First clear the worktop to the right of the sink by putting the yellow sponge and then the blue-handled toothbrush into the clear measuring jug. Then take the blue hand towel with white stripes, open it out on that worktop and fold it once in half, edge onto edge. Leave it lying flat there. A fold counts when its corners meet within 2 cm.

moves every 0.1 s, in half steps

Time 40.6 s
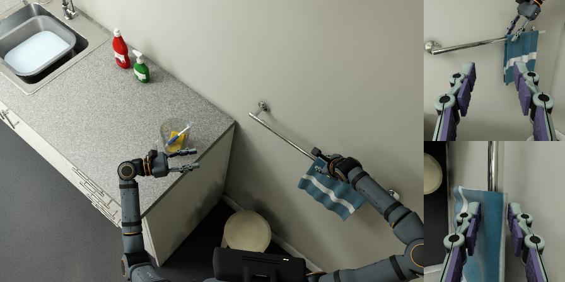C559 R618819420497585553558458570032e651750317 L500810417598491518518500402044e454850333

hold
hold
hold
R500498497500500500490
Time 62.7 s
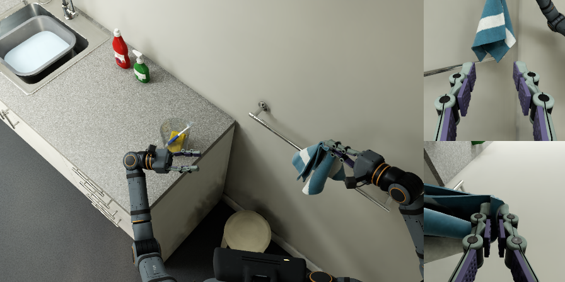C559 R600744394439536571492409540005e664772296 L502806413595472488488500401044e462846343

R494506473507488495500 L505502507499494501500
R489506482508490494500e513584591 L503502508499492501500
R487524499500494494500e503556569 L505502507499492501500
R488542513490494496500e499538552 L505502507499490501500
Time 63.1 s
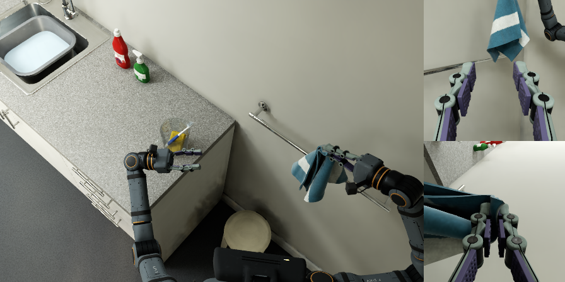C559 R598747392436536568488408537005e667787310 L503807415596472493492498400044e462847342

R475542516488490505500e496532544 L506502508500490503500
R461526508492482512500e490550569 L508504509500490503500
R446512501497476516500e483562586 L506502511500490503500
R443504498498472517500e474564589 L505502510499490501500
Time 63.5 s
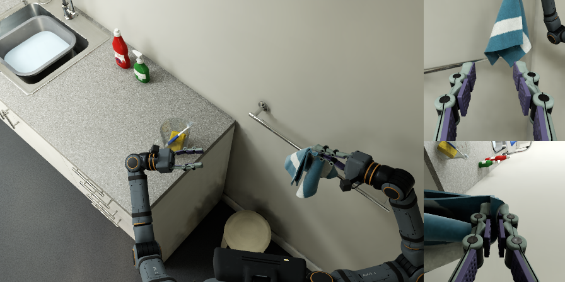C559 R592752395427535559490409541005e666794320 L504808417597474499498498400045e463848341

R443504498498474517500e471558581 L505502510499490501500
R447502496498476517500e469552574 L503504508499490501500
R450500493500478516500e466548569 L503502508501490501500
R454498494501480511500e463544566 L505502507501490501500
